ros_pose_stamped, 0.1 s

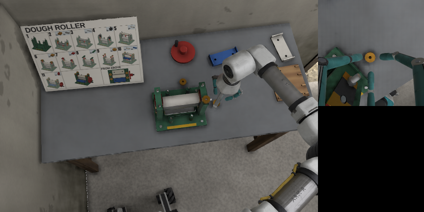R 492 -462 63, 0 0 -100, -98 -18 0, 44, tips 0 -28 199, 25 14 199, -25 14 200. Base. Camera 182 -110 1179, 30 -9 -95, -30 -95 0
pose: {position: {x: 0.4915, y: -0.4615, z: 0.0628}, orientation: {x: 0.769, y: -0.639, z: -0.002, w: 0.000}}
gripper: {position: 0.0438}
thumb: {thumb_x: 0.0000, thumb_y: -0.0281, thumb_z: 0.1994}
index: {index_x: 0.0245, index_y: 0.0142, index_z: 0.1992}
middle: {middle_x: -0.0247, middle_y: 0.0142, middle_z: 0.1998}
base: {forward: 0.0000, left: 0.0000, turn_left: 0.000}

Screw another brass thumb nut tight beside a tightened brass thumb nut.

pose: {position: {x: 0.4912, y: -0.4616, z: 0.0582}, orientation: {x: 0.769, y: -0.639, z: 0.001, w: 0.000}}
thumb: {thumb_x: 0.0000, thumb_y: -0.0276, thumb_z: 0.1995}
index: {index_x: 0.0246, index_y: 0.0143, index_z: 0.1991}
middle: {middle_x: -0.0247, middle_y: 0.0140, middle_z: 0.1998}
base: {forward: 0.0001, left: 0.0000, turn_left: 0.000}
